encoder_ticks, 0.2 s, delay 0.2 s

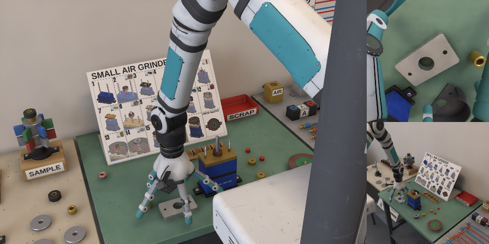R joints -21 48 111 3 23 19, 492 169 37, -4 0 -100, 100 -2 -4, 158, tips 0 -90 147, 112 -37 129, 53 73 147, -53 73 147, -112 -37 129. Torso joints 830. Base. Camera -272 417 775, 80 -29 -53, -37 -93 -5
1813,2597,3308,2078,2308,2268,158,0,-90,147,112,-37,129,53,73,147,-53,73,147,-112,-37,129,830,0,0,2048

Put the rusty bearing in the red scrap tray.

1821,2526,3340,2070,2344,2267,141,0,-77,147,112,-37,129,45,63,147,-46,63,147,-113,-37,129,830,0,0,2048
